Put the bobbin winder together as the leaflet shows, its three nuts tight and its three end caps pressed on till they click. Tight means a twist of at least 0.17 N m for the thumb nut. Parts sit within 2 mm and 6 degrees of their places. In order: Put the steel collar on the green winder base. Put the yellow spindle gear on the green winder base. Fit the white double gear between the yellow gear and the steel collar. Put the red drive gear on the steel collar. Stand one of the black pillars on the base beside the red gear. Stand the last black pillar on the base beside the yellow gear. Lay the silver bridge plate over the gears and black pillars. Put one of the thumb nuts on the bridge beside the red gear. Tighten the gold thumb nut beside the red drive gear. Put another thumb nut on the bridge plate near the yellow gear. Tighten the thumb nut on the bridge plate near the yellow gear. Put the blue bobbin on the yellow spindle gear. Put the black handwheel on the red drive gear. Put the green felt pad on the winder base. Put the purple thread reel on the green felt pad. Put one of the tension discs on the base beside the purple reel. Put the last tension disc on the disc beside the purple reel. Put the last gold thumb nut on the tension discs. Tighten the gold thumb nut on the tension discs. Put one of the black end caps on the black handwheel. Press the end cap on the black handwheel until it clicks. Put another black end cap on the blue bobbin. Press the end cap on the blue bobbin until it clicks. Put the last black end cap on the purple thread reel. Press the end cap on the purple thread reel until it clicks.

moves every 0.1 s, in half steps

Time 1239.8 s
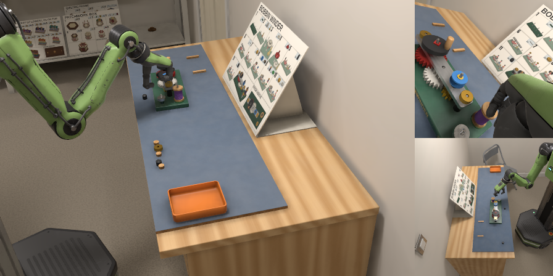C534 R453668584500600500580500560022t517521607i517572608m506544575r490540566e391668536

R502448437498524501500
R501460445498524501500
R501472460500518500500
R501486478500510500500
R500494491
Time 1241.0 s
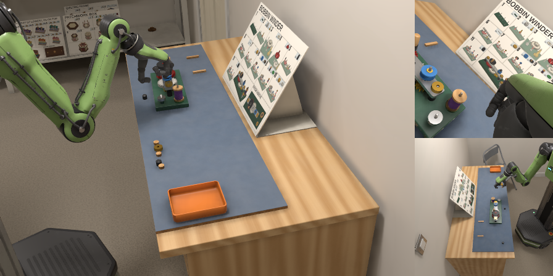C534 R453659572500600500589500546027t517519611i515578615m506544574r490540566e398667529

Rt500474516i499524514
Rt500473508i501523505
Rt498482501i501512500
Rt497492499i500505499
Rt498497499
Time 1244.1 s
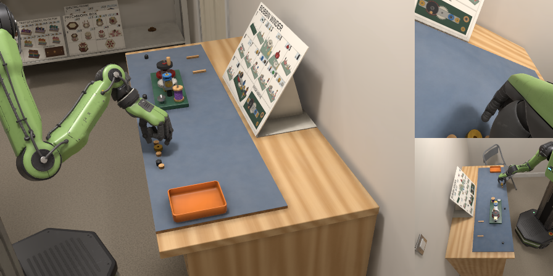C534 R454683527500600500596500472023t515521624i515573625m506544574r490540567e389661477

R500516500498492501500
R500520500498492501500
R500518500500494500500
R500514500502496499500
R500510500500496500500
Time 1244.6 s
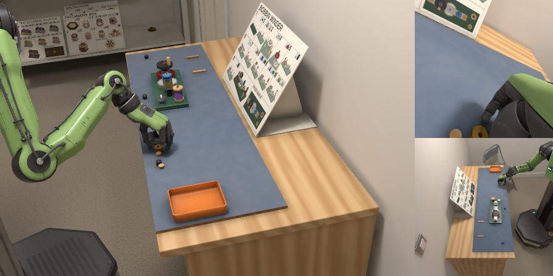C534 R454688527500600500597500478023t515521624i515573625m506544574r490540567e387661476

R500506500500498500500
hold
hold
Rt500505500i500496500
Ri500495500
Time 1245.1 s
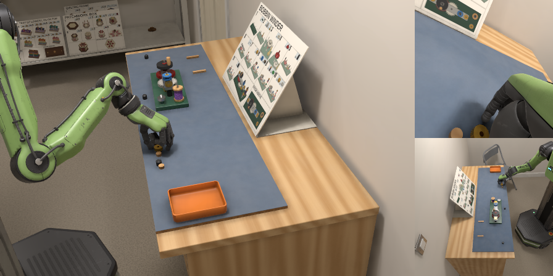C534 R454688527500600500598500478020t515523624i515572625m506544574r490540567e387661475

Rt500505500i500495500
Rt500505500i500495500
Ri500495500
Rt500505500i500494500
Rt499504500i500494500
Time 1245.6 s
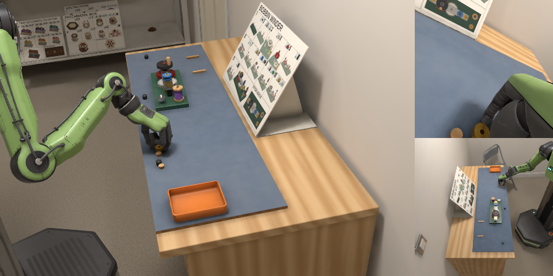C534 R454688527500600500598500478011t515529625i515566626m506544574r490540567e387660475

Rt499500500i500498500
Rt500505498i501493498m500500499r500500499
Rt501511496i502488496m500500497r500500497
R498500501t502515495i502485495
R499490503500502500500m500500497r500500497
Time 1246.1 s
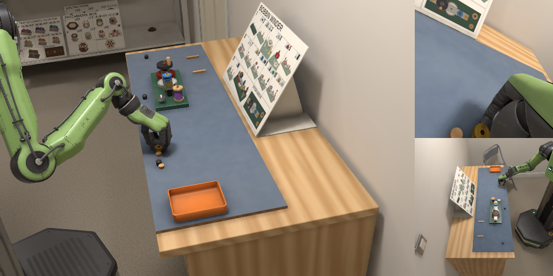C534 R454688527500600500598500478009t515530624i515563625m507544572r490540564e387661475

R499478507m500500497r500500497
R499468518500498500500t502514496m500500497r500500497
R499466531500490500500m500500497r500500497
R500472542500482500500
R499482549500476500500m500500497r500501497
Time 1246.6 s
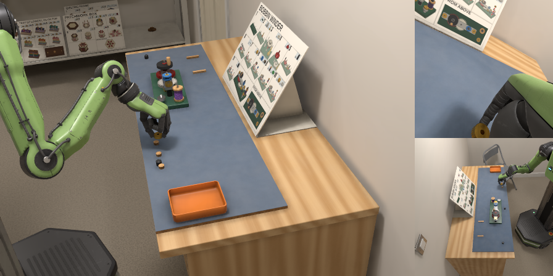C534 R454681534500600500599500487009t515530624i515563625m507544568r490540559e389663482

R499486551500472500500
R499486551500472500500m500500497r500501498
R498488552500474500500
R498492554501474502500m500501498r500501499
R498494554500474500500
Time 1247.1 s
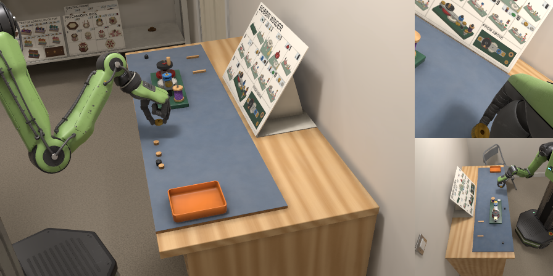C534 R454678548500600500599500511009t515530624i515563625m507545564r490542557e389668496

R498492554502474499500
R498492552502476499500
R498492552500476500500
R498492554500476500500
R498490554500478500500
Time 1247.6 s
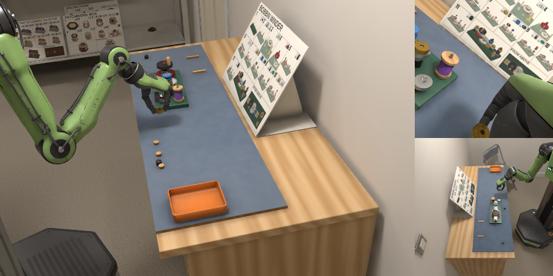C534 R454676562500600500594500533009t515530624i515563625m507545563r490542556e388671510

R498490554501478502500
R496492553501478502500
R497492554502478499500
R497490556502478499500
R498488567500472500500
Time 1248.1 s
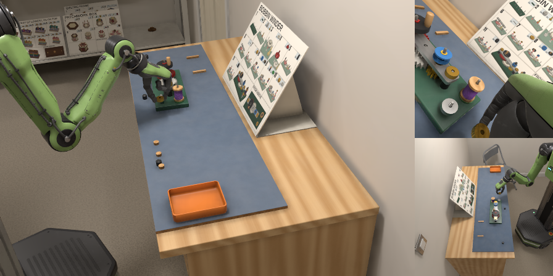C534 R453674576500600500586500551009t515530624i515563625m507545563r490542556e388670525

R498488576500470500500
R497494570502474499500
R496500553502480499500
R497506532500488500500
R499510516
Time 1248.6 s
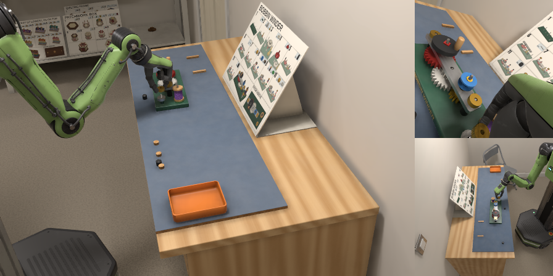C534 R453673590500600500575500566009t515530624i515563625m507545563r490542556e388668539

R499510507500498500500t503514496i502487496m500500499r500501499
hold
hold
hold
R499500498500498500500
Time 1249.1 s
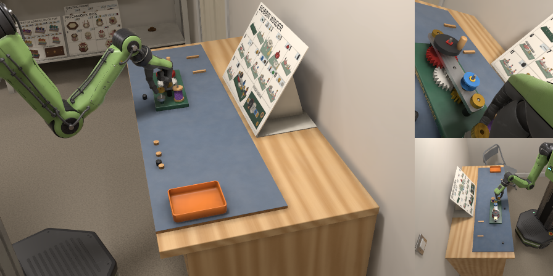C534 R452674590500600500574500567009t516530624i515563625m507545562r490543556e387668539

R497504497498496496500
R497508497497494497500
R497510499
R500510500
R500512500
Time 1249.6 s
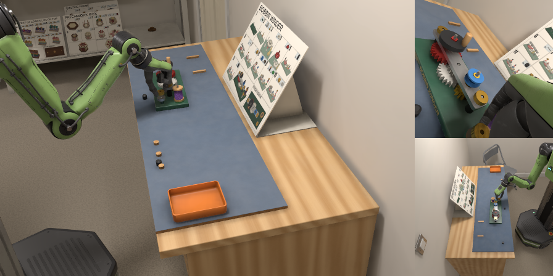C534 R452676590502600498572500569009t516530624i515563625m507545562r490543556e386668538

R500512500
R500510500
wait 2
Rt500509498i501491498
Rt500500499i500500499m500500502r500500501
Rt500495500i500505500r500499502
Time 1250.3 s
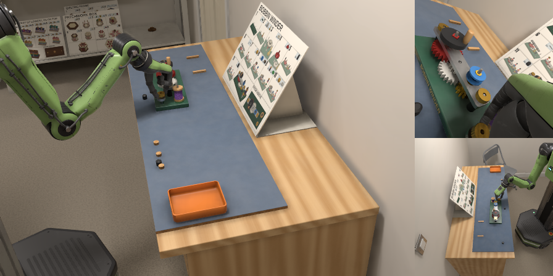C534 R452678590502600498572500569011t515529624i515565625m507545563r490543556e385669538

Rt497496500i503504500m500500503r500499503
Rt492499500i509501500
Rt487504500i513496500m500500502r500500502
Rt487507500i512493500m500500502
Rt493507500i506493500r500500501
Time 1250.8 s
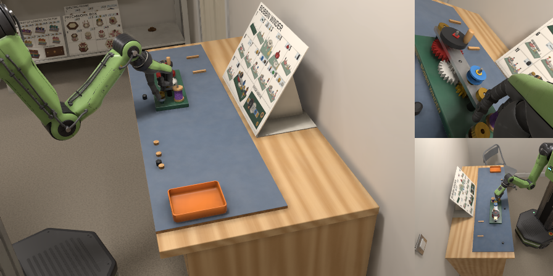C534 R452678590502600498572500569008t501531624i530563625m507545567r490542559e385669538

Rt501509500i499492499r500500501
Rt507510499i495490498m500500501
Rt508509499i494490498r500500501
Rt508506499i495493498
Rt508506499
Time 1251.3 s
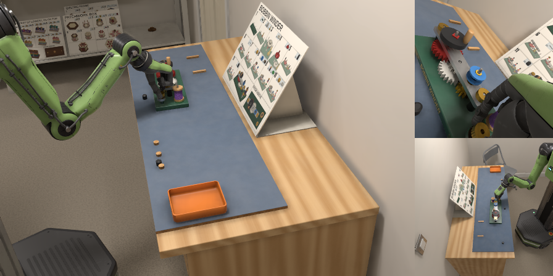C534 R452678590502600498572500569002t503535624i527559626m507545568r490542561e385669538

Rt509506499i495493497m500500501
Rt510506498i494494496
Rt511507498i494494497
Rt512507498i495493497r500499501
Rt511509497i495492497
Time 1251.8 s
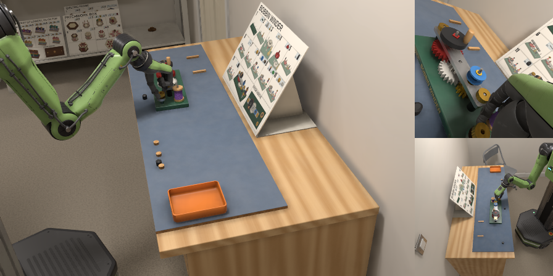C534 R452678590502600498572500569008t510531624i520563625m507545569r490542561e385669538

Rt510510497i496491497
hold
Rt503498500i499502500
Rt501495500i499504500
Rt499496500i501504500
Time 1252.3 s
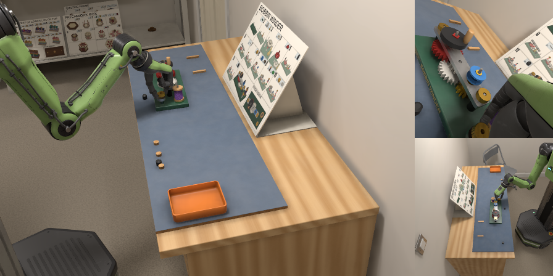C534 R452678590502600498572500569014t516527624i515567625m507545569r490541562e385669538

R500500500t493498500i506501500
Rt488503500i512498500
Rt486506500i513494500
Rt491507499i509493499
Rt498508499i501492499
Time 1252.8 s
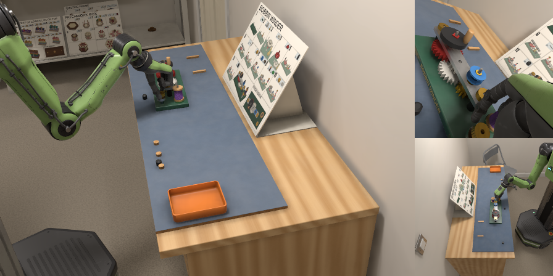C534 R452678590502600498572500569006t501532624i530561625m507545569r490541562e385669538

Rt505510499i496491498
Rt508510499i494490498
Rt509506499i496493498
Ri496493498
Rt509506499i496494497
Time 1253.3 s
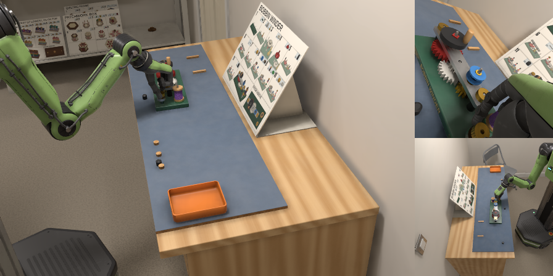C534 R452678590502600498572500569002t504534624i527559625m507545569r490541562e385669538

Rt509506499i494494497
Rt511506498i494494497
Ri494493497
Rt511508497i495492497
Rt510509497i496491497
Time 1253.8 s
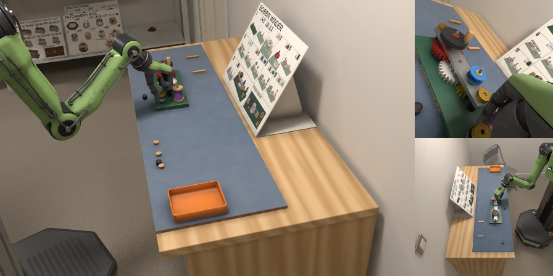C534 R452678590502600498572500569009t511530624i519563625m507545569r490541562e385669538

Ri497491497
Rt503499500i497501500
Rt502496500i499504500
Rt501496500i500504500
Rt496497500i504503500
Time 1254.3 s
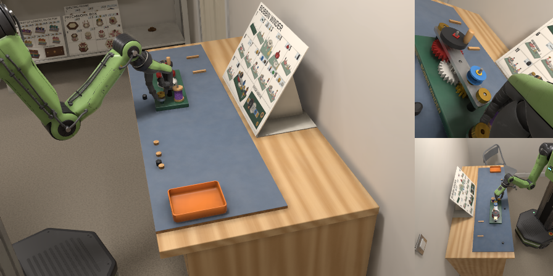C534 R452678590502600498572500569015t516526624i516567625m507545569r490541562e385669538

Rt490501500i509499500
Rt486505500i513495500
Rt488507500i511493500
Rt495508500i505493500
Rt503509499i498492498
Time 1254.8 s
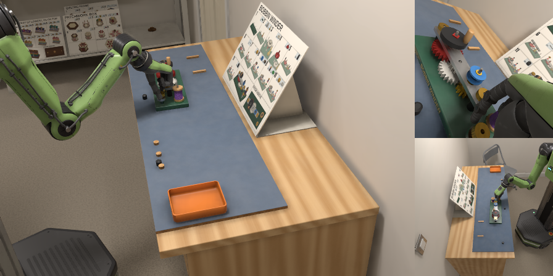C534 R452678590502600498572500569004t500533624i530560625m507545569r490541562e385669538

Rt508510499i495490498
Rt509507499i495492498
hold
Rt508506499i495494497
Rt509506499i495494497
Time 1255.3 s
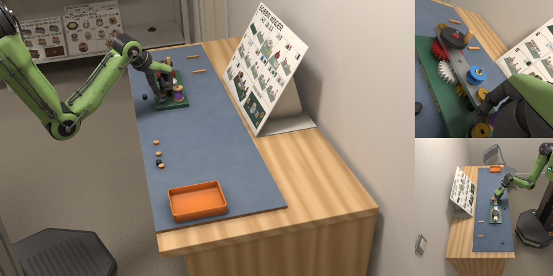C534 R452678590502600498572500569003t504534624i526559625m507545569r490541562e385669538

Rt510506498i494494497
Rt511507498i494493497
Rt511507497i494493497
Rt511509497i495492497
hold
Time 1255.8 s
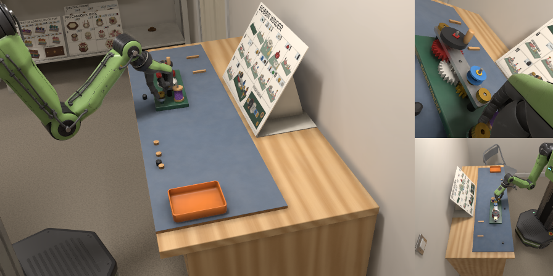C534 R452678590502600498572500569009t513530624i517563625m507545569r490541562e385669538

Rt504500500i497500500
Rt503497500i499503500
Rt502496500i499504500
Rt498497500i502503500
Rt492499500i507501500
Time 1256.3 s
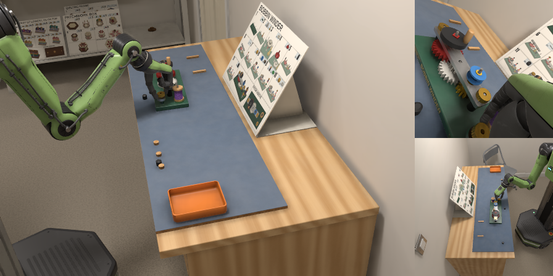C534 R452678590502600498572500569015t514526624i517568626m507545569r490541562e385669538

Rt487503500i512497500
Rt487506500i513494500
Rt492508499i507493499
Rt500509499i501492498
Rt506510499i495490498
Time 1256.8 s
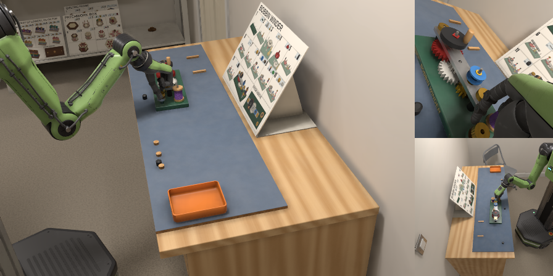C534 R452678590502600498572500569002t501535624i529559624m507545569r490541562e385669538

Rt508510499i494490498
Rt508506500i495493499
Rt508506499i496494498
Rt509506499i496494497
Rt510506498i495494497
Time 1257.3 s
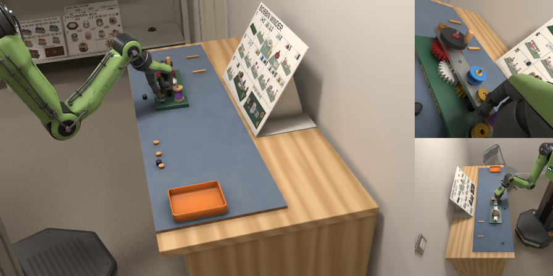C534 R452678590502600498572500569003t504534624i525560625m507545569r490541562e385669538

Rt511506498i495494497
Rt511507497i494493497
Rt511508497i495492497
Rt510509497i496491497
Ri498491497
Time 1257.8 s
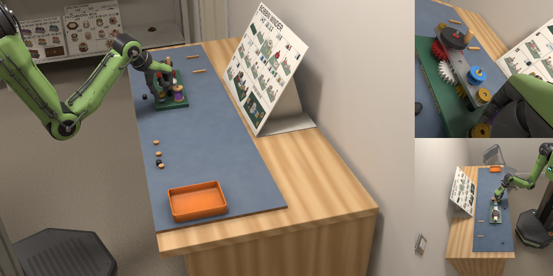C534 R452678590502600498572500569009t514530624i517563625m507545569r490541562e385669538

Rt503499500i498502500
Rt502496500i499504500
Rt500496500i500504500
Rt495498500i505502500
Rt489501500i510499500
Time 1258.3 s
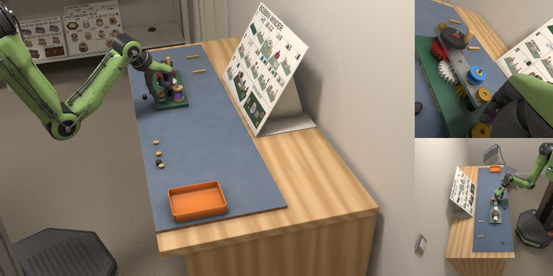C534 R452678590502600498572500569015t512526624i519568625m507545569r490541562e385669538

Rt486505500i513495500
R500500500t490507500i510493500
Rt497508500i504492499
Rt504510499i497491498
Rt507510499i494490498
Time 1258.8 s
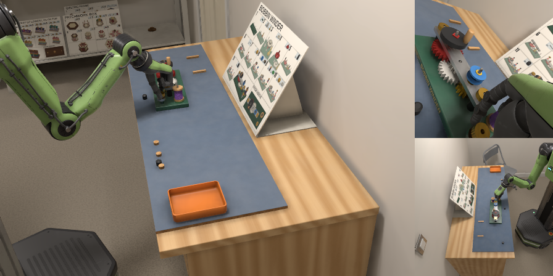C534 R452678590502600498572500569001t502535624i529558625m507545569r490541562e385669538

Rt509506499i495493498
hold
Rt508506499i495494497
Rt509506498i495494497
Rt510506498i494494497
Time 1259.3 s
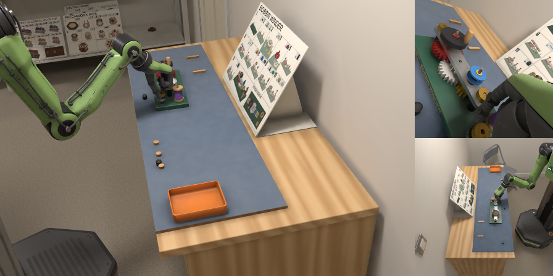C534 R452678590502600498572500569005t505533624i525560625m507545569r490541562e385669538

Rt511507498i494493497
Rt511508498i494493497
Rt510509497
Ri497491497
Rt504500500i498500500
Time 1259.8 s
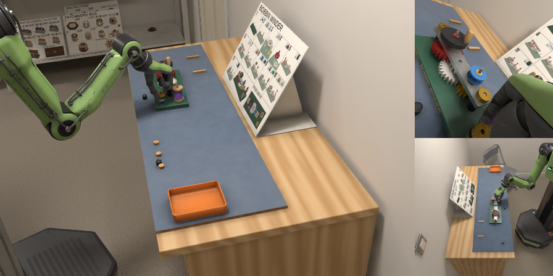C534 R452678590502600498572500569009t514530624i516564625m507545569r490541562e385669538

Rt502497500i498503500
Rt501496500i499504500
Rt497497500i503503500
Rt492500500i509500500
Rt487504500i513496500
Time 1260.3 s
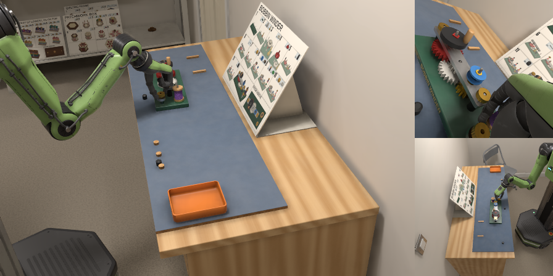C534 R452678590502600498572500569014t510527624i522567625m507545569r490541562e385669538

Rt487507500i512494500
Rt493507500i506493500
Rt501509499i499492499
Rt507510499i495490498
Rt508509498i494490497
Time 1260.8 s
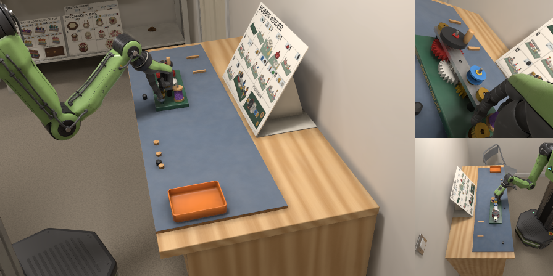C534 R452678590502600498572500569001t502536624i528558625m507545569r490541562e385669538

Rt509506500i496493498
Rt509505499i496494497
Rt509505499i495494497
Rt510506498i494494497
Rt511506498i494493497
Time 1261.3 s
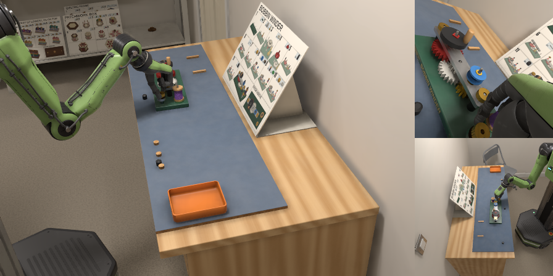C534 R452678590502600498572500569006t506532624i523561625m507545569r490541562e385669538

Rt511507497i494493497
Rt511509497i495492497
Rt509510497i496491497
hold
Rt503498500i499502500
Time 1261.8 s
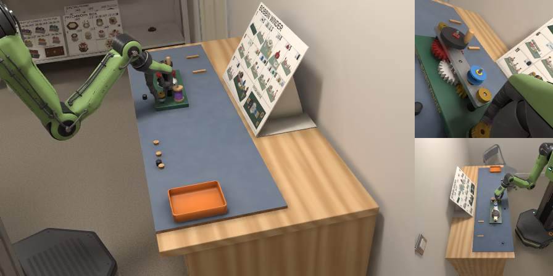C534 R452678590502600498572500569009t515530624i515564625m507545569r490541562e385669538

Rt502495500i500504500
Rt499496500i501504500
Rt493498500i506502500
Rt487503500i511498500
Rt486506500i513494500
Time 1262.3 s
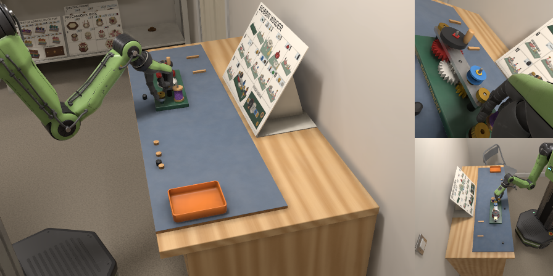C534 R452678590502600498572500569013t506527624i524566625m507545569r490541562e385669538

Rt491508500i509493500
Rt499508499i502492499
Rt505510499i496490498
Rt508510498i494490497
Rt508506500i495493498
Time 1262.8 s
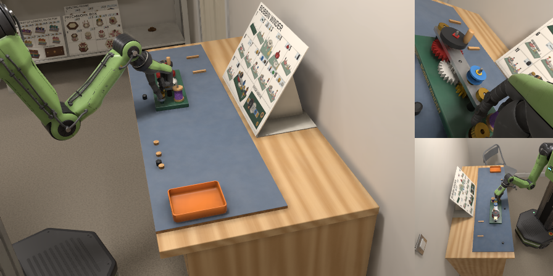C534 R452678590502600498572500569001t503535624i528558625m507545569r490541562e385669538

Rt509506500
Rt509506499i496494498
Rt510506498i495494497
Rt511506498i494494497
Rt511507498i494493497
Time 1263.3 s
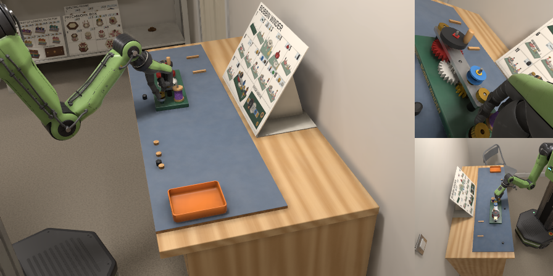C534 R452678590502600498572500569007t507532624i523562625m507545569r490541562e385669538

Rt511508497i494492497
Rt510509497i495491497
hold
Rt503499500i498501500
Rt501496500i499504500
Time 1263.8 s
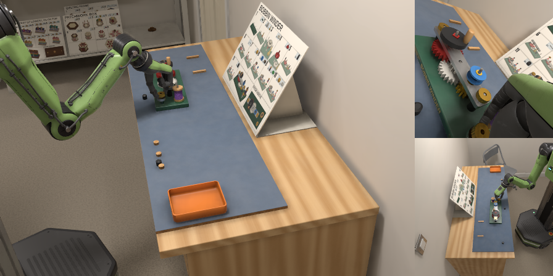C534 R452678590502600498572500569011t515529624i515565626m507545569r490541562e385669538

Ri500504500
Rt496497500i504502500
Rt491501500i510499500
Rt486505500i513496500
Rt488507500i511494500
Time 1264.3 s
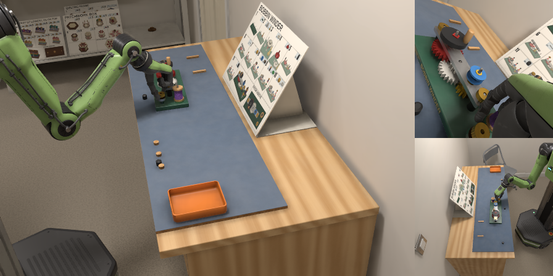C534 R452678590502600498572500569011t503529624i527565626m507545569r490541562e385669538

Rt495508499i504493499
Rt503509499i498491498
Rt508510499i495490498
Rt509507500
Ri495493498
